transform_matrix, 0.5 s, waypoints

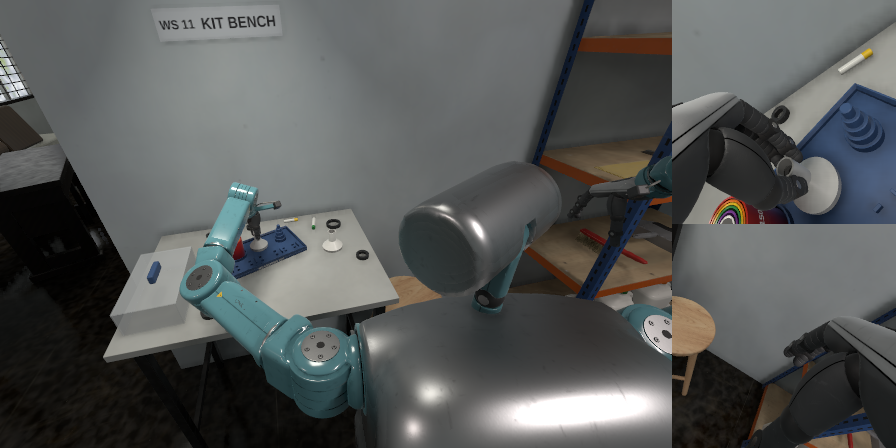R 415 -386 223, 0 0 -100, 100 0 0, 96, tips 15 -12 123, 21 106 124, 4 106 125. L 727 453 68, 4 -2 -100, -94 -34 -3, 13, tips 15 -30 125, 24 -57 126, 6 -59 126. Base. Camera -119 222 616, 84 -3 -53, -7 -100 -4
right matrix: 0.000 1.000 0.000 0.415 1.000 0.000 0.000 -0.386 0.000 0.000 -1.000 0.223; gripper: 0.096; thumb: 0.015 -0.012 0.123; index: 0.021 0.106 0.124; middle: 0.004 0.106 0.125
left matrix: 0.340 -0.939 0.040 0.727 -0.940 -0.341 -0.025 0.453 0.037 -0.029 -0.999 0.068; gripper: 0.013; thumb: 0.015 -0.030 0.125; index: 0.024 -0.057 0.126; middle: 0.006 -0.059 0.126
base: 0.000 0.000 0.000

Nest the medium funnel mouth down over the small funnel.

left matrix: 0.340 -0.940 0.041 0.727 -0.940 -0.341 -0.025 0.454 0.037 -0.030 -0.999 0.063; gripper: 0.000; thumb: 0.015 -0.033 0.124; index: 0.024 -0.055 0.125; middle: 0.006 -0.058 0.125
